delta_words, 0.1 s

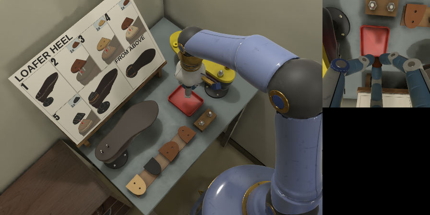R 45 865 441, 0 100 0, -93 0 -36, 10, tips 0 -12 146, 12 7 146, -11 7 145. Base. Camera 1008, -5 92 40, 100 5 0

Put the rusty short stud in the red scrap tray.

R down 26 cw 4 open 27t500532477i463478464m536479464 B500500500
